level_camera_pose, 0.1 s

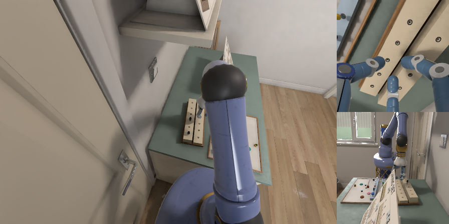R 197 665 482, 0 100 0, -97 0 22, 27, tips 0 -22 147, 19 11 147, -18 11 146. Base. Camera 782, 0 80 60, 100 0 0
R549666371500600500403500522027t500500500i500500500m500500500 B500500500

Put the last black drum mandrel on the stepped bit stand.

R562667372500600500403500525028
